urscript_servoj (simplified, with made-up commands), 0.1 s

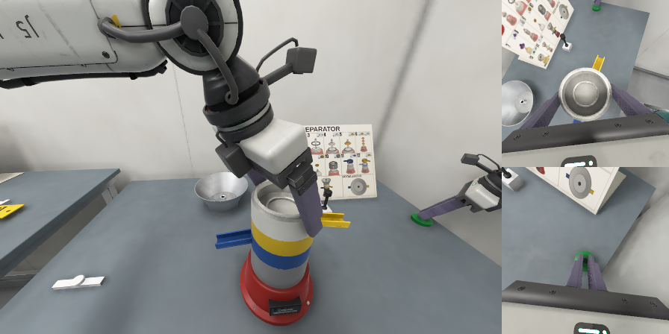R joints 100 67 -107 44 -59 72 -59, 551 -605 813, 39 23 -89, 50 -87 0, 12. L joints 128 19 -91 103 -65 69 27, 389 -74 1016, 23 -39 -89, -86 -50 0, 116. Torso joints 211. Base. Camera 161 -5 1209, 89 -5 -46, -5 -100 0
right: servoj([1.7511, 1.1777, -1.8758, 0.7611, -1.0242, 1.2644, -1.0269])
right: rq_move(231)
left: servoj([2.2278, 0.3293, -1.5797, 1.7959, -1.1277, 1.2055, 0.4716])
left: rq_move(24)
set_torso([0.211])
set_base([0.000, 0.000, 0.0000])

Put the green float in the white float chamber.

right: servoj([1.7633, 1.1752, -1.8742, 0.7574, -1.0313, 1.2764, -1.0226])
right: rq_move(255)
left: servoj([2.2274, 0.3314, -1.5809, 1.8014, -1.1306, 1.2023, 0.4734])
left: rq_move(43)
set_base([0.000, 0.000, -0.0001])
